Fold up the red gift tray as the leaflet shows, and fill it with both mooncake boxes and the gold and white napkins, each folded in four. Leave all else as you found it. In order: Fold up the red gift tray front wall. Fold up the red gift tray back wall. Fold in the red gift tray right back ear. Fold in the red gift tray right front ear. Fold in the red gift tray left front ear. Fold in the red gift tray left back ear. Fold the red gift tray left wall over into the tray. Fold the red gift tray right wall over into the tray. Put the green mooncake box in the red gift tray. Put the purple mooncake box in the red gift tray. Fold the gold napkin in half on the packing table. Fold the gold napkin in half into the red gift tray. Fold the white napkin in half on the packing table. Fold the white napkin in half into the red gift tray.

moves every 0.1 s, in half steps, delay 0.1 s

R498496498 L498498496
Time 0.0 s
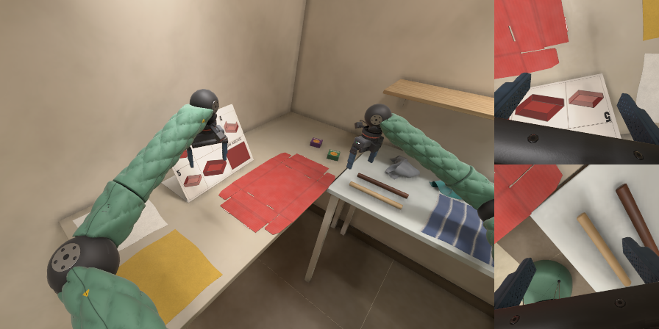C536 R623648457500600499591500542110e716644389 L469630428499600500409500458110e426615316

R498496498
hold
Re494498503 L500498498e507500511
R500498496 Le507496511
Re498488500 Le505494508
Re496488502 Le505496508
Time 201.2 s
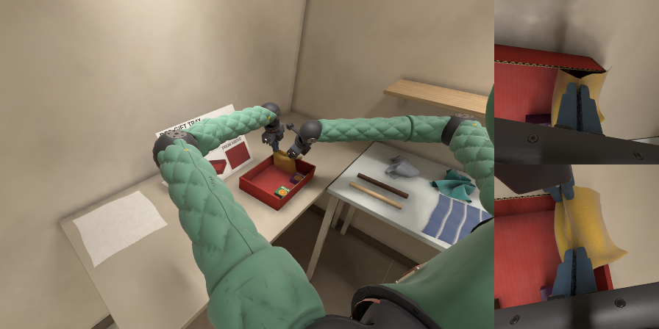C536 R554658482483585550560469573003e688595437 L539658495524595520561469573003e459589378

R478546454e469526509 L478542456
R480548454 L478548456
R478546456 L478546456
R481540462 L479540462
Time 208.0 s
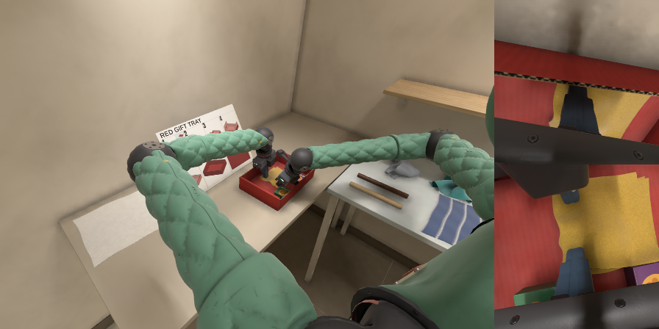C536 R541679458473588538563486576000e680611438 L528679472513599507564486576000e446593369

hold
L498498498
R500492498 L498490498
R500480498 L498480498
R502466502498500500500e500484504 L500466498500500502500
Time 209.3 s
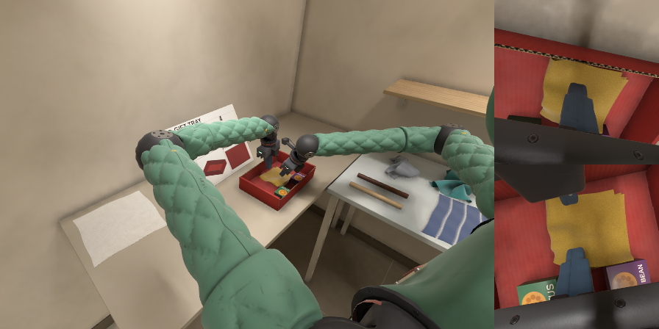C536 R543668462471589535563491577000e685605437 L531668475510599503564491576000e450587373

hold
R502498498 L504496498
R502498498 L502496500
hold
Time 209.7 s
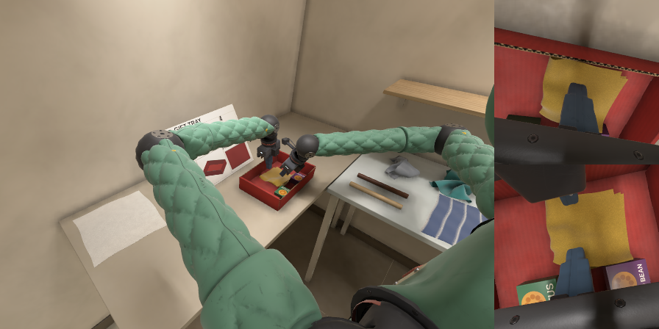C536 R544668462471589535563491577000e685605437 L531668475510599503564491576000e451587373

hold
hold
R502468494500500500514 L493452491500500500514
R507442491500500500509 L485410485500502500500
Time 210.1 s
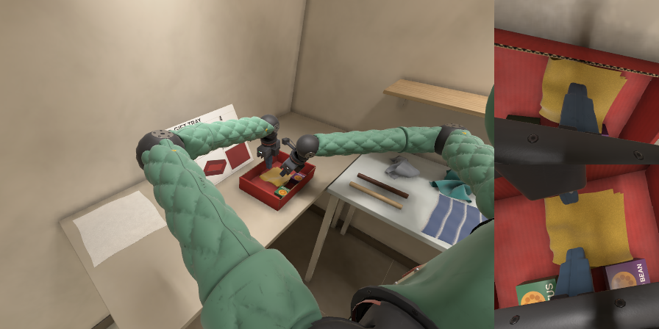C536 R544668462471589535563491577000e685605437 L531668475510599503564491576000e451587373

R511424487e508470501 L468394469500512502500
R511426485500498498500e508470501 L456416450498522504520
R512430479498492496508e504470500 L445442441498530506500
R512440475495486492515e506474500 L443462441498534506505
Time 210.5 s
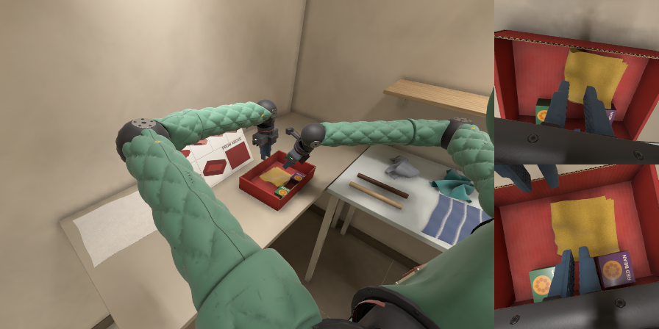C536 R546654459471589534562491578008e688599437 L524649468508600502572492569020e444577368

R512456471493484489500e500476502 L443478439498536506500
R511462469493482489507 L445476439498536506505
R511468467493482489500 L445476437500534506500
R511470469495482490500 L447474441500534506500
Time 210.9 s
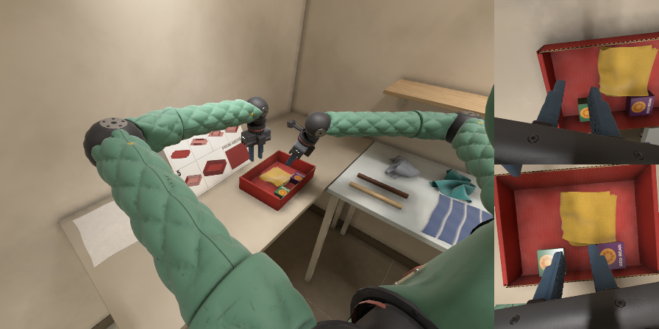C536 R549645454473593527552490585030e690593436 L513644456504600499587496549030e434573358

R506480478497488494500 L467482461498522504500
L487492485
hold
hold
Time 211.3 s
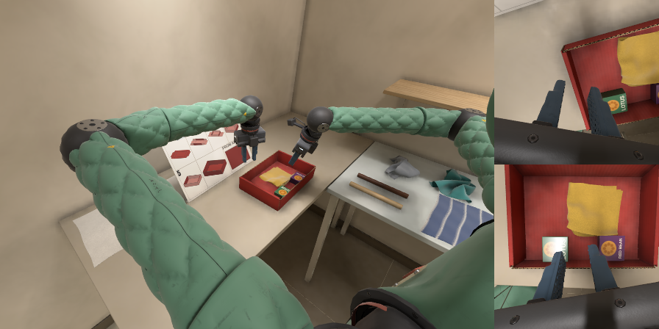C536 R550642451475594523546491588030e690590436 L507642450502600498593499537030e428571352

hold
hold
L497494494
R494494496 L497496494
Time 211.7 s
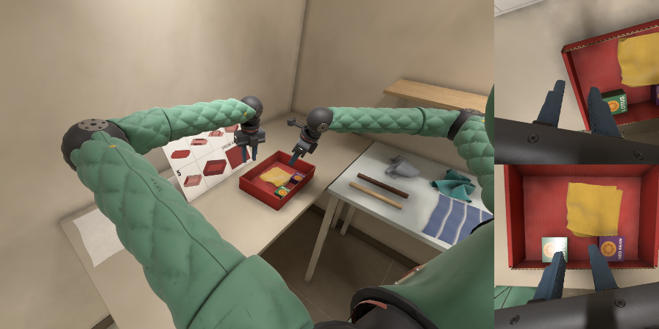C536 R550642451475594523546491588030e690591436 L507642450502600498593499537030e428571352

hold
hold
hold
hold
B500500502
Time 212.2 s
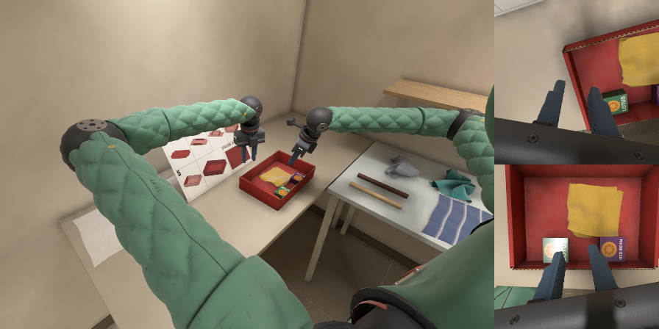C536 R550642451475594523546491588030e689590437 L507642450502600498593499537030e427571352

B500500514
B500500532
R496498496500500498500 B500500547
B500500556
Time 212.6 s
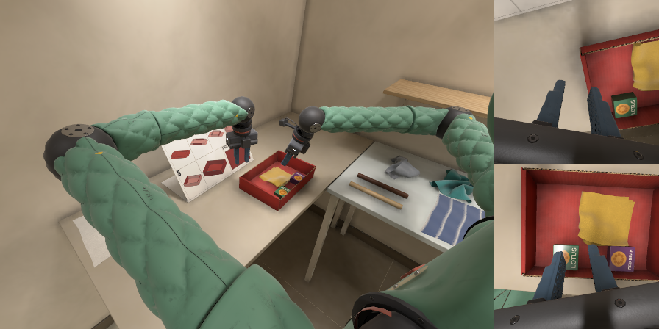C536 R539642448473594521540491591030e682590441 L496642445502600498590499543030e424571345

B500500555
B500500546
R504496498 B500500528
hold
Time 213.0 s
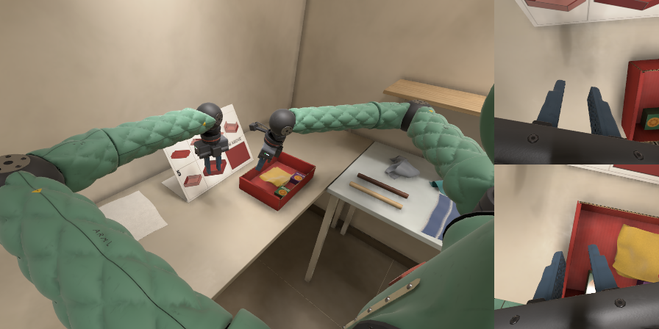C536 R515642439472594518527490596030e656590453 L472642430503600499584499555030e415571320

hold
hold
hold
hold
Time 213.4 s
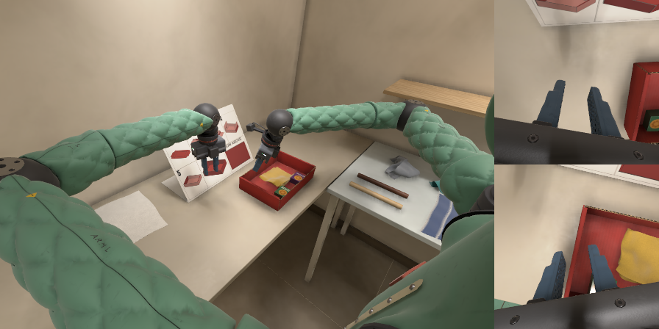C536 R513642439471594517526491596030e653590454 L471642429502600499583499556030e414571316

hold
hold
hold
R470498477500490494503 L470498473500514500505
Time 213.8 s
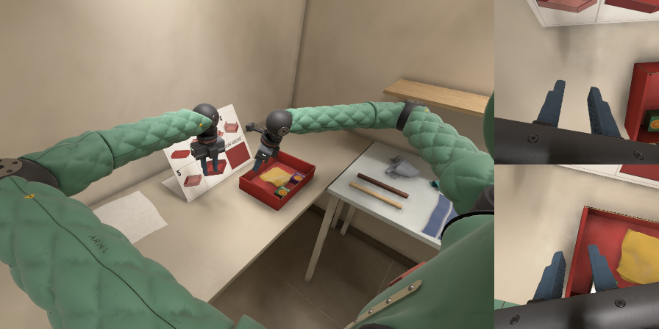C536 R513642439471594517526490596030e652590454 L471642429502600499583499556030e414571316

R439498459501478488506 L440498449500528500500
R418496445503472486500 L417496433502534500500
R420494445503472486500e391492509 L421496437502534500500e481514466
R426496448501472486500e391490503 L427496442500534500500e473506440
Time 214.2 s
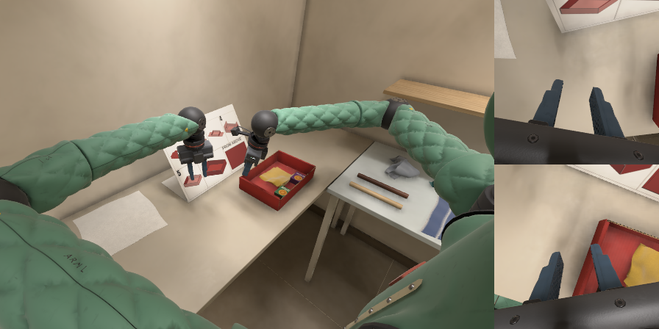C536 R501642431476596515512488599036e639590456 L459642419502600499592499539035e408572306

R426496452501472486505e388490501 L428496444502534500505
R426498454501472488500 L427494442502534500500
R420496453503472488500 L425494442500534502500
R417498455501472488500 L422496445500534500500
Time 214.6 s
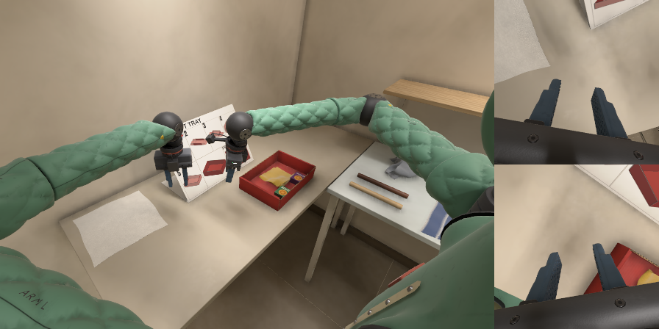C536 R486642422483598511491487599041e617587456 L444641408501600499599499516040e402572291

R413498457501472488505 L418498447500534500505
R413498461501474490500e388496477 L416498449500534500500e486510449
R413498465501474490500 L418498453500534502500
R412496469499474492500 L415496457500534502500
